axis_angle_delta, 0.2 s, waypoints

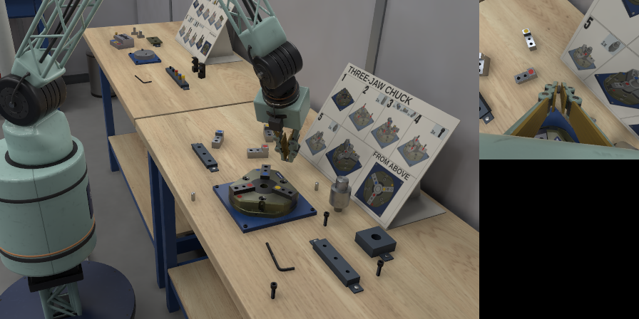R 665 -310 56, 32 31 -90, 68 -73 -1, 8. Base. Camera 53 -1352 717, 35 79 -50, 92 -39 3

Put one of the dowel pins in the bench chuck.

position: 0.7 0.7 0.0; rotation: -0.68 0.65 0.34 18.4; gripper: 0.0
base: 0.0 0.0 0.0
